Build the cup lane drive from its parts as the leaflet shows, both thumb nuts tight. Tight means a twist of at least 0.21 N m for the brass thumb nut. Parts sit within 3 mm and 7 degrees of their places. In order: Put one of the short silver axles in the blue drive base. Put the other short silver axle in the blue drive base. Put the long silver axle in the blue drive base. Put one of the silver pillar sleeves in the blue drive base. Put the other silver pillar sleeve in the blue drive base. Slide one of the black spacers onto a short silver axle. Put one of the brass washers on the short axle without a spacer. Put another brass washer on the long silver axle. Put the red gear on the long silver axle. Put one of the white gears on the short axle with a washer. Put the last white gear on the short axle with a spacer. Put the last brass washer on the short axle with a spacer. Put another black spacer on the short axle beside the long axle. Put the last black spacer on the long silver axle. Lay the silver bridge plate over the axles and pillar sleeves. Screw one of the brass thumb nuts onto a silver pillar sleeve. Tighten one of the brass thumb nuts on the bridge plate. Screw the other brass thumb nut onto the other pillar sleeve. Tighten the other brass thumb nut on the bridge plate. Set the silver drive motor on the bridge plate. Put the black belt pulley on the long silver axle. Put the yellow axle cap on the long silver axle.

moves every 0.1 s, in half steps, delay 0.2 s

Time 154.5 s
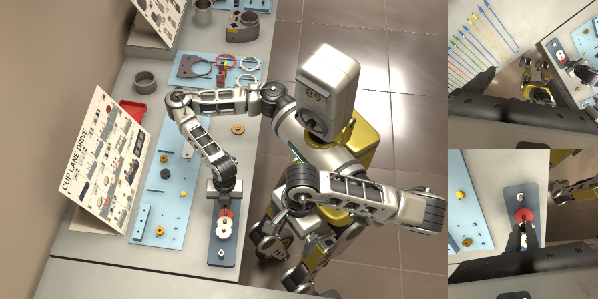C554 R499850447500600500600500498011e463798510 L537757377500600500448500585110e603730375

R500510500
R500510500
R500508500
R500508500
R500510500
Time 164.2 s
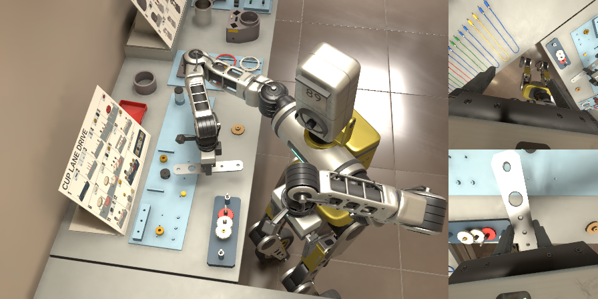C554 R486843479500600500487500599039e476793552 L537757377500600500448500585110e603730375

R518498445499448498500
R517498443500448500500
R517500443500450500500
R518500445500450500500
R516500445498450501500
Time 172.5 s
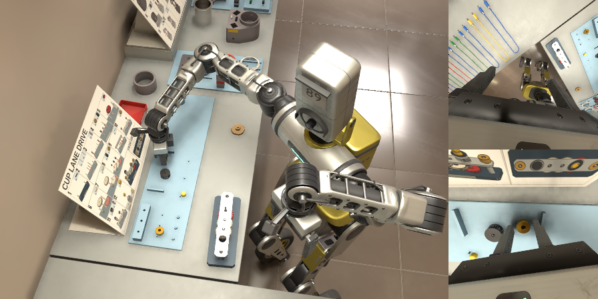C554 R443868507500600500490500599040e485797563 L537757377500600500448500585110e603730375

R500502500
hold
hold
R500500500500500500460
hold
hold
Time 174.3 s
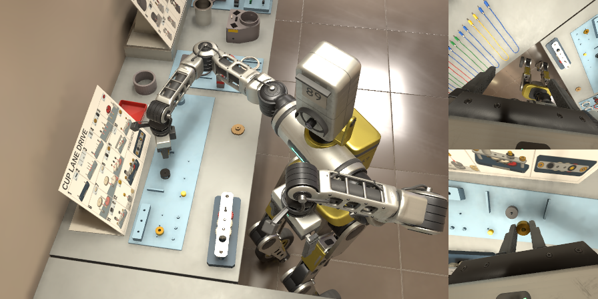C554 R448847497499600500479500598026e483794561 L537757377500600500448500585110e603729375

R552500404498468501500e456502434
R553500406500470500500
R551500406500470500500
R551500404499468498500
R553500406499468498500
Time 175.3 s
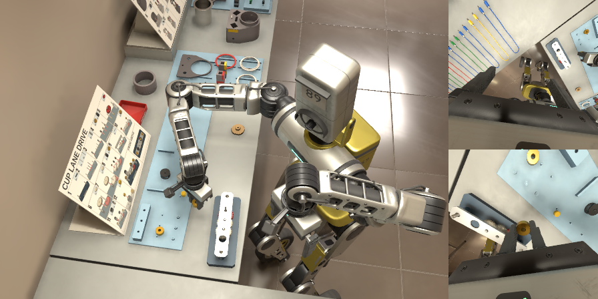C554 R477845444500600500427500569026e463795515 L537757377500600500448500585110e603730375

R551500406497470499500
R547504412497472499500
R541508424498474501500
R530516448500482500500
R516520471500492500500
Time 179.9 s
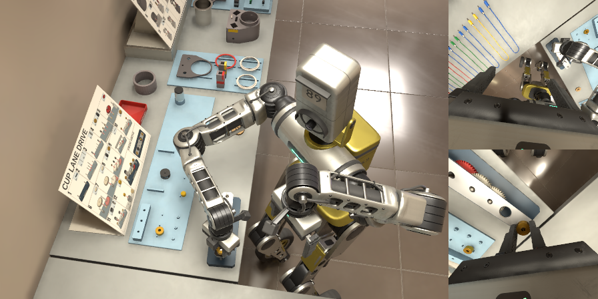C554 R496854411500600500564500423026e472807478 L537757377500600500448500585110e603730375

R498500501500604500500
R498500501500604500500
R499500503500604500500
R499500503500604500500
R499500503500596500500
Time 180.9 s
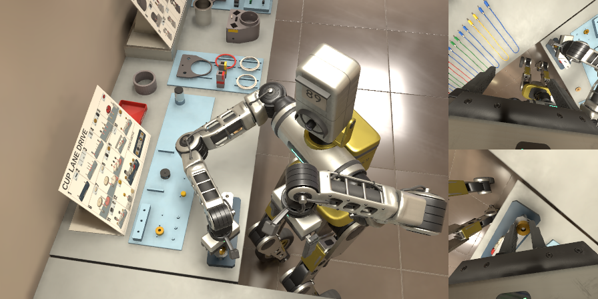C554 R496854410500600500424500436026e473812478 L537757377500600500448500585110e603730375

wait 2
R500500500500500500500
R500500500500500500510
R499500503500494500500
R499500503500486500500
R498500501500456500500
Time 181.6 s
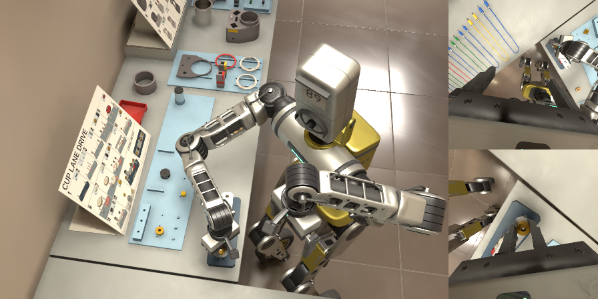C554 R496854411500600501424501435036e473812478 L537757377500600500448500585110e603730375

R500500500500418500500
R500500500500400500500
R500500500500396500500
R500500500500394500500
R500500500500394500500
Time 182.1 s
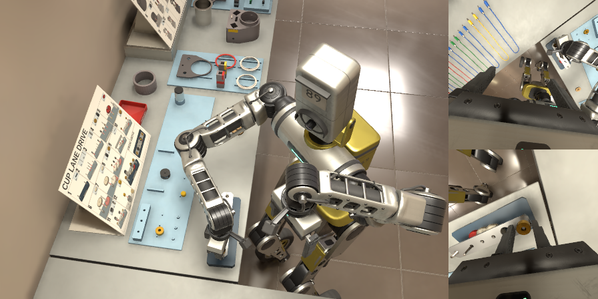C554 R495854411500600501478501402036e473810478 L537757377500600500448500585110e603730375

R500500500500396500500
R500500500500396500500
R500500500500396500500
R500500500499394498500
R500500500499394498500
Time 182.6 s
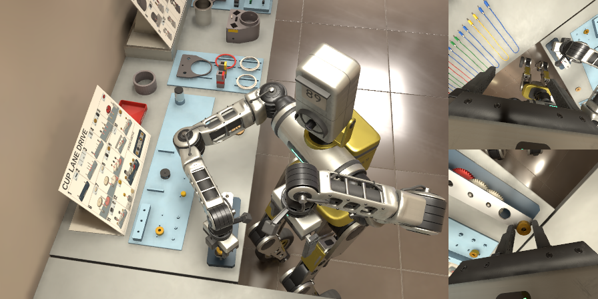C554 R495854411499600500571501429036e472806478 L537757377500600500448500585110e603730375

R500500500500396500500
R500500500500396500500
R500500500500394500500
R500500500500394500500
R500500500500396500500
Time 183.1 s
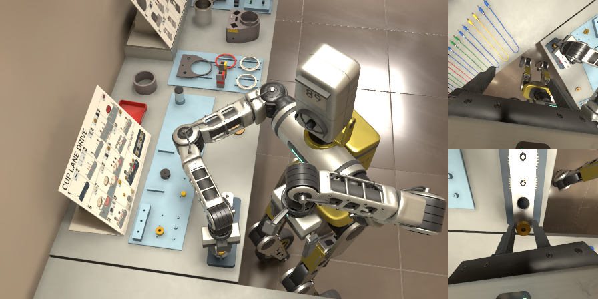C554 R496854411500600500598500522036e471804478 L537757377500600500448500585110e603730375

R500500500500396500500
R500500500500396500500
R500500500499396498500
R500500500499394498500
R500500500500394500500
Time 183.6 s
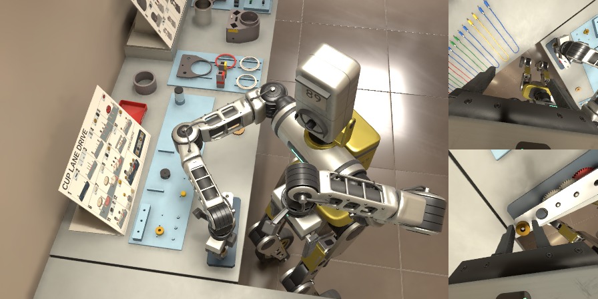C554 R496855411500600500534500594036e471801478 L537757377500600500448500585110e603730375

R500498500500396500500
R500500500500396500500
R500500500500394500500
R500500500500394500500
R500500500500396500500
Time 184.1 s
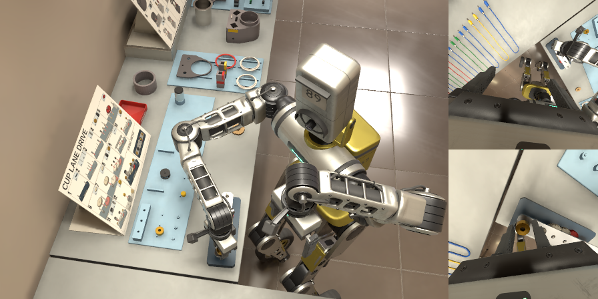C554 R496854411501600500438500579036e470800479 L537757377500600500448500585110e603730375

R500500500500396500500
R500500500500398500500
R500500500500430500500
hold
R500500500500496500500
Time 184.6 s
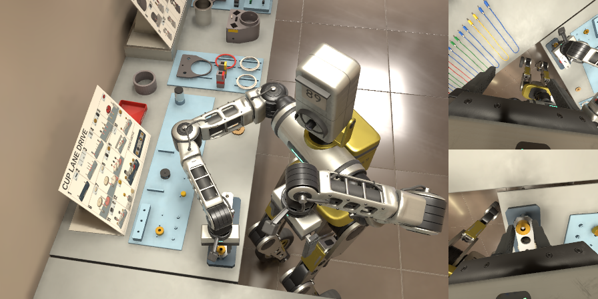C554 R496854411501600500400501491036e470798478 L537757377500600500448500585110e603730375

hold
R500500500500500500464
R500500500500506500500
R500500500500514500500
R500500500500544500500
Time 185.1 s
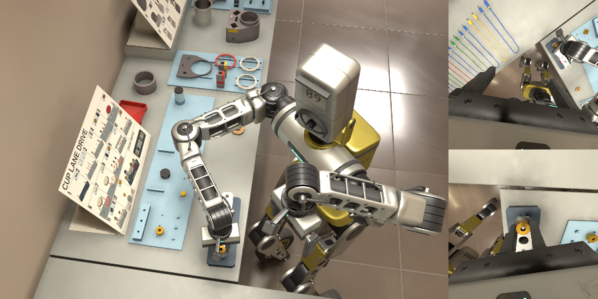C554 R496854411501600500401501489026e470798478 L537757377500600500448500585110e603730375

R500500500500582500500
R500500500500600500500
R500500500500604500500
R498500501500606500500
R498500501500606500500
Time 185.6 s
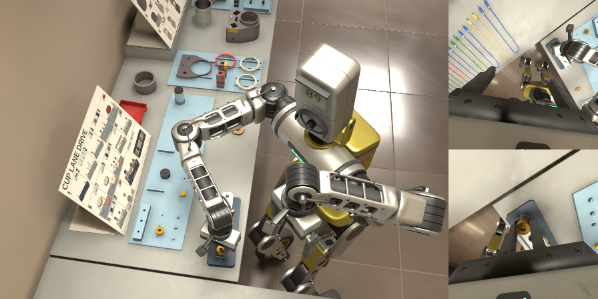C554 R496854411501600500414501551026e470799478 L537757377500600500448500585110e603730375

R498500501500606500500
R498500501500606500500
R498500501500604500500
R498500501500604500500e502512499
R498500501500606500500
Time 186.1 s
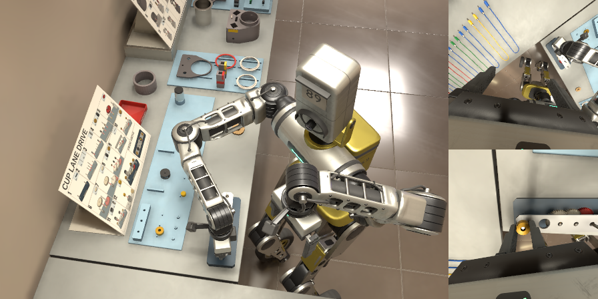C554 R496855411500600499507501600026e470800479 L537757377500600500448500585110e603730375

R496500502500606500500
R497500503500606500500
R497500503500606500500
R497500503502606499500
R499500503502604499500
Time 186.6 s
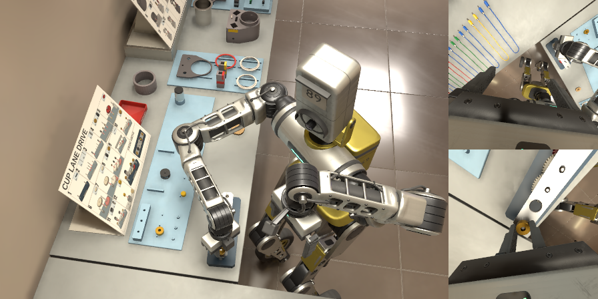C554 R496855410500600499583501556026e471803479 L537757377500600500448500585110e603730375

R499500503502604499500
R500500504502606499500
R500500504502606499500
R500500504502606499500
R500500504502606499500
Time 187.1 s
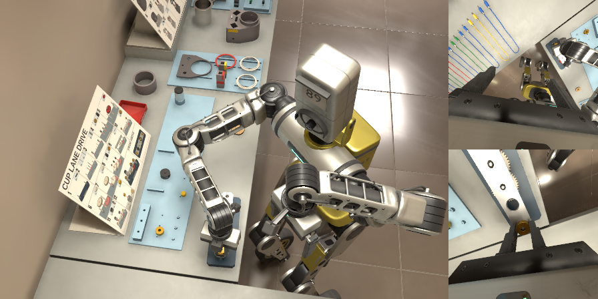C554 R495855410500600499591500459026e471805478 L537757377500600500448500585110e603730375

R502500504502604499500
R502500504502604499500
R502500504502606499500
R501500502500606500500
R501500502499604498500e504522500
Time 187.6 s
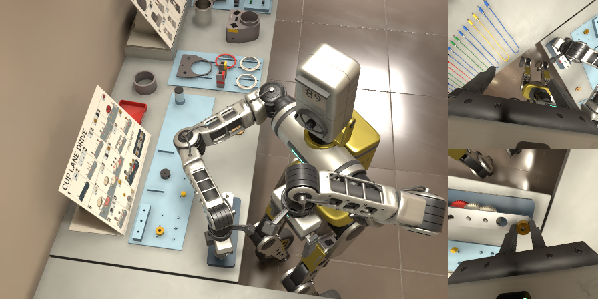C554 R495855411499600500504500400026e472808478 L537757377500600500448500585110e603730375

R501500502499604498500
R501500502500602500500
R501500502500570500500
hold
R500500500500504500500
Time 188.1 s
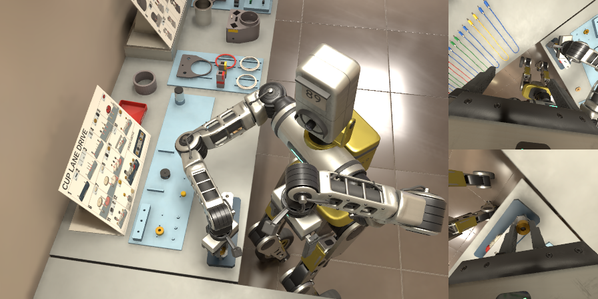C554 R495855411500600500427500431026e473812478 L537757377500600500448500585110e603731375

hold
R500500500500500500510
R500500500500496500500
R500500500500486500500
R500500500500454500500
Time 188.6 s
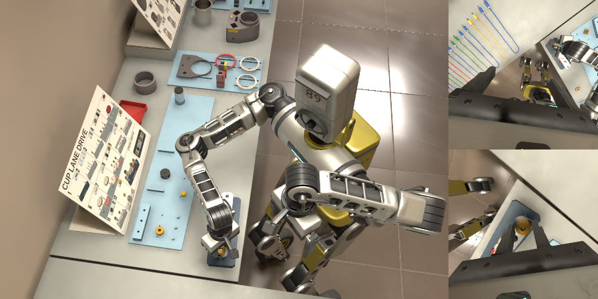C554 R495855411500600500424500435036e473812478 L537757377500600500448500585110e603731375

R500500500500418500500
R500500500500400500500
R500500500500396500500
R500500500500396500500
R500500500500396500500
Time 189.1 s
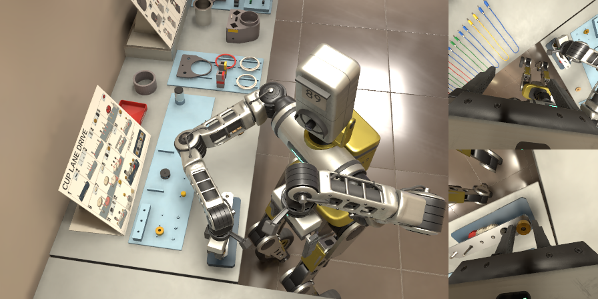C554 R495855411500600500478500402036e472810478 L537757377500600500448500585110e603731375

R500500500500394500500
R500500500500394500500
R500498500500396500500
R500500500500396500500
R500500500500394500500
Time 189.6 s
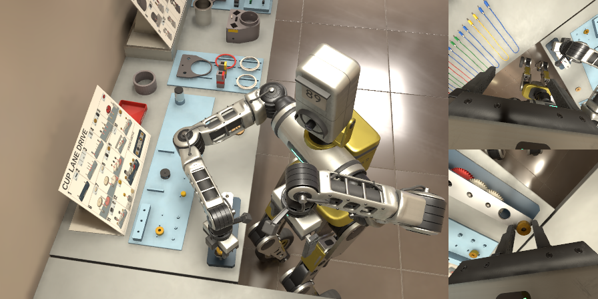C554 R495855411499600500571500429036e472806478 L537757377500600500448500585110e603731375

R500500500500394500500
R500500500500396500500
R500500500500396500500
R500500500500394500500
R500500500500394500500
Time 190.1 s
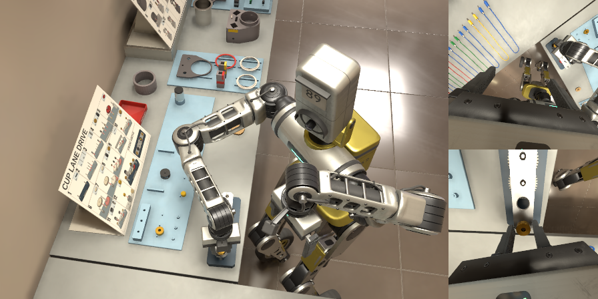C554 R496855411499600500595501532036e471803478 L537757377500600500448500585110e603731375

R500500500500396500500
R500500500500396500500
R500500500500394500500
R500500500500394500500
R500500500500396500500
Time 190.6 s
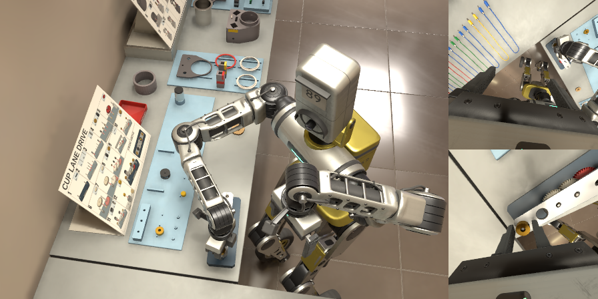C554 R496855411500600499533501594036e471801479 L537757377500600500448500585110e603731375

R500500500500396500500
R500500500500396500500
R500500500502394499500
R500500500502394499500
R500500500500396500500
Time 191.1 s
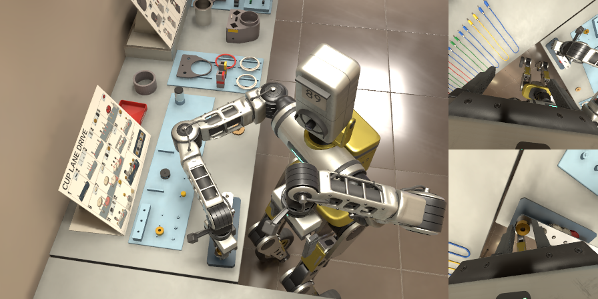C554 R496855411500600500438501579036e470800479 L537757377500600500448500585110e603731375

R500500500498396501500
R500500500500398500500
R500500500500430500500
hold
R500500500500496500500
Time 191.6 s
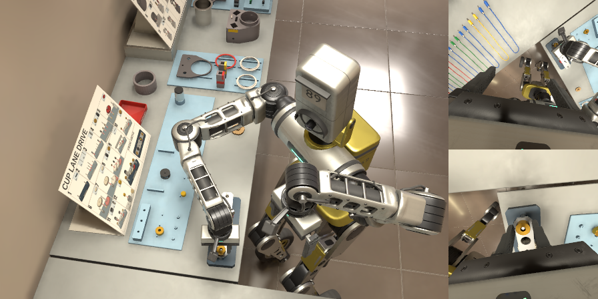C554 R496855411501600500400501494036e470798478 L537757377500600500448500585110e603731375

hold
R500500500500500500464
R500500500500504500500
R500500500500514500500
R500500500500546500500
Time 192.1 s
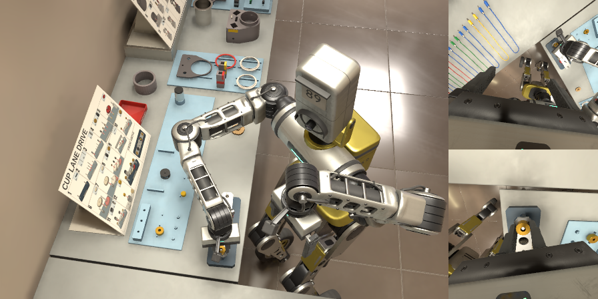C554 R496855411501600500401501489026e470798478 L537757377500600500448500585110e603731375

R500500500500582500500
R500500500500600500500
R500500500500604500500
R498500501500606500500
R498500501500606500500
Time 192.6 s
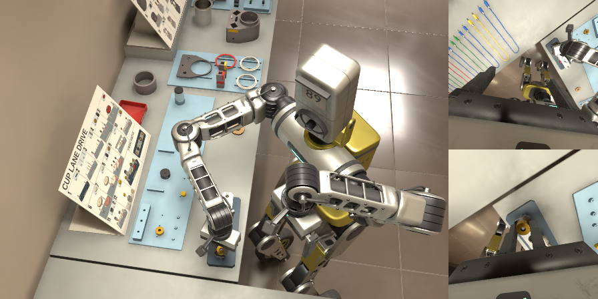C554 R496855411500600500414500551026e470799478 L537757377500600500448500585110e603731375

R498500501500604500500
R498500501500604500500
R498500501500606500500
R498500501500606500500
R498500501500606500500e501512502
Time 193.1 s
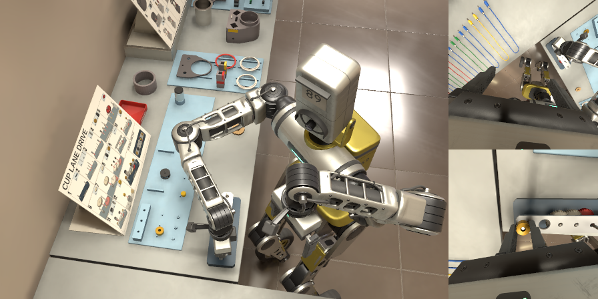C554 R496855411500600499507501600026e470800478 L537757377500600500448500585110e603731375

R498500501500606500500
R499500503500606500500
R499500503500604500500
R499500503500604500500
R499500503500606500500
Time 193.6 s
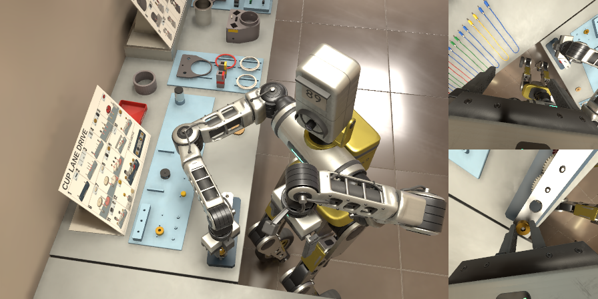C554 R496855410500600499588500547026e471803478 L537757377500600500448500585110e603730375

R499500503500606500500
R499500503502604499500
R499500503502604499500
R500500504500606500500
R500500504500606500500
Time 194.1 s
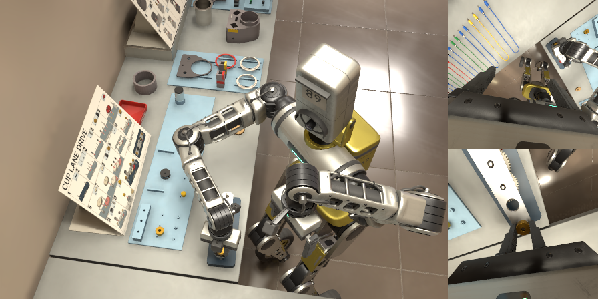C554 R495855410499600500587500451026e471805478 L537757377500600500448500585110e603730375

R502500504502606499500
R501500502502604499500
R501500502502604499500
R501500502500606500500e504520500
R501500502500606500500
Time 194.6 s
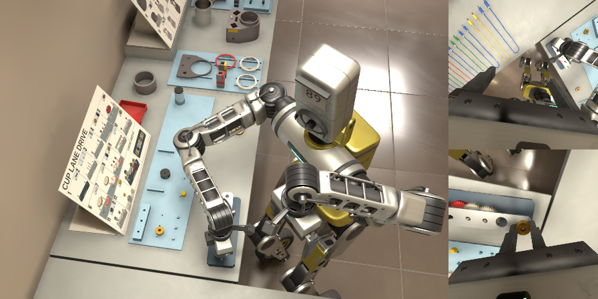C554 R495855411499600500515500401026e472807478 L537757377500600500448500585110e603730375

R501500502499604498500
R501500502499602498500
R501500502500570500500
R501500502500526500500
hold
